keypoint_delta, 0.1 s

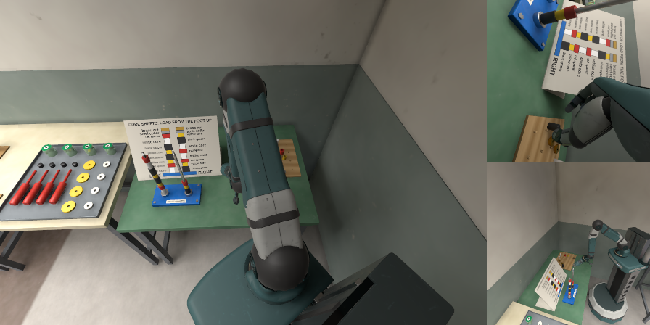R -34 794 572, 36 77 53, -83 0 56, 22, tips 15 21 124, 15 73 125, 6 43 74. Base. Head -36 52. Camera 1645, 0 78 62, 100 0 0

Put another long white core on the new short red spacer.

R537508543514498485513498497t500500500i500500500m500500500 B500500500
